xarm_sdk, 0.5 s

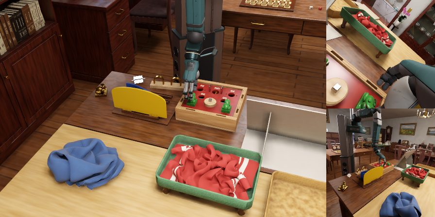R 425 -271 121, 4 3 -100, 74 -67 1, 52, tips 15 13 124, 21 80 126, 4 80 125. Base. Camera 1497 -763 972, -74 25 -62, 35 94 -5
arm.set_servo_cartesian([425.1, -270.7, 121.0, 179.3, -2.8, 47.6])
arm.set_gripper_position(457)
arm.move_thumb(15.0, 13.4, 124.4)
arm.move_index(21.2, 80.0, 125.5)
arm.move_middle(3.9, 80.1, 125.3)
base.move(0.0, 0.0, 0.0)

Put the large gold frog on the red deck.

arm.set_servo_cartesian([424.2, -270.6, 142.2, 179.5, -2.8, 47.6])
arm.set_gripper_position(462)
arm.move_thumb(15.2, 13.0, 124.4)
arm.move_index(21.3, 80.8, 125.5)
arm.move_middle(3.9, 81.1, 125.3)
